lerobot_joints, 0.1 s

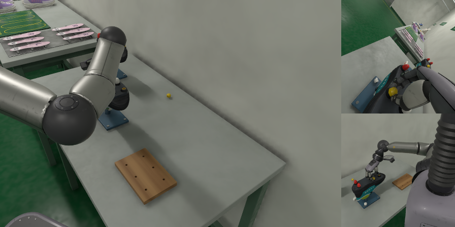R joints 148 101 35 120 104 66 144, 390 -258 182, 0 1 -100, 55 83 1, 6, tips 5 30 103, 20 47 105, 5 50 105, -9 36 47. Torso joints 778. Base. Camera -194 -743 619, 73 31 -61, 40 -92 2
{"j1.pos": 148.1, "j2.pos": 101.4, "j3.pos": 35.0, "j4.pos": 120.5, "j5.pos": 104.1, "j6.pos": 65.8, "j7.pos": 143.9, "grip.pos": 7, "thumb_x.pos": 4.8, "thumb_y.pos": 30.3, "thumb_z.pos": 102.9, "index_x.pos": 20.3, "index_y.pos": 47.2, "index_z.pos": 104.7, "middle_x.pos": 5.0, "middle_y.pos": 49.8, "middle_z.pos": 104.5, "ring_x.pos": -8.7, "ring_y.pos": 36.4, "ring_z.pos": 46.9, "t1.pos": 778.1, "forward.pos": 0.0, "left.pos": 0.0, "turn_left.pos": 0.0}

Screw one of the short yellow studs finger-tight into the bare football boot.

{"j1.pos": 146.6, "j2.pos": 104.0, "j3.pos": 37.3, "j4.pos": 123.7, "j5.pos": 97.4, "j6.pos": 65.1, "j7.pos": 154.8, "grip.pos": 0, "thumb_x.pos": 22.9, "thumb_y.pos": 52.0, "thumb_z.pos": 94.0, "index_x.pos": 17.8, "index_y.pos": 37.9, "index_z.pos": 101.0, "middle_x.pos": 4.4, "middle_y.pos": 37.8, "middle_z.pos": 98.3, "ring_x.pos": -8.7, "ring_y.pos": 36.4, "ring_z.pos": 46.9, "t1.pos": 778.1, "forward.pos": -0.1, "left.pos": 0.1, "turn_left.pos": 0.0}
